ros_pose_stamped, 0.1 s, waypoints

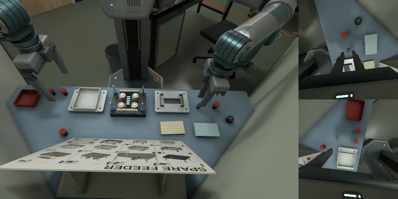R 554 -224 128, 0 1 -100, -100 1 0, 128. L 569 349 66, 0 0 -100, 100 -1 0, 32. Base. Camera 921 121 578, -56 1 -83, -1 100 2
right_pose: {position: {x: 0.5535, y: -0.2236, z: 0.1279}, orientation: {x: -0.704, y: 0.710, z: 0.001, w: 0.003}}
right_gripper: {position: 0.1279}
left_pose: {position: {x: 0.5691, y: 0.3488, z: 0.0662}, orientation: {x: -0.709, y: -0.705, z: 0.000, w: 0.001}}
left_gripper: {position: 0.0319}
base: {forward: 0.0000, left: 0.0000, turn_left: 0.000}

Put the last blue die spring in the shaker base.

right_pose: {position: {x: 0.5534, y: -0.2239, z: 0.1279}, orientation: {x: -0.704, y: 0.710, z: 0.002, w: 0.001}}
right_gripper: {position: 0.1280}
left_pose: {position: {x: 0.5684, y: 0.3501, z: 0.0606}, orientation: {x: -0.709, y: -0.705, z: -0.002, w: 0.002}}
base: {forward: 0.0006, left: 0.0004, turn_left: -0.001}
